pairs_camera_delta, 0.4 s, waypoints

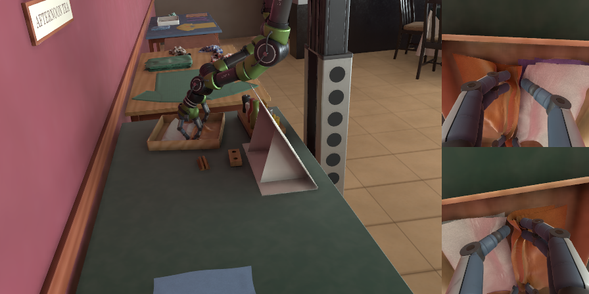R -103 -125 1955, 8 90 43, 99 -2 -15, 17, tips 0 -17 146, 12 17 147, -12 17 147. L -127 -46 1789, 9 90 42, -99 2 15, 17, tips 0 18 145, 12 -17 147, -12 -16 147. Base. Camera 743, -7 -90 -42

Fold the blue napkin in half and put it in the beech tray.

R: position x=-16 y=-13 z=-6 rotation rx=-0.4 ry=-0.5 rz=-0.3 grip=+1 thumb thumb_x=+0 thumb_y=-1 thumb_z=+1 index index_x=+0 index_y=+0 index_z=+0 middle middle_x=+0 middle_y=+1 middle_z=+0 | L: position x=-15 y=-13 z=-4 rotation rx=+0.0 ry=-0.6 rz=-0.3 grip=-1 thumb thumb_x=+0 thumb_y=+1 thumb_z=+0 index index_x=+0 index_y=+0 index_z=+0 middle middle_x=+0 middle_y=+0 middle_z=+0 | base forward=+0 left=+0 turn_left=+0.0
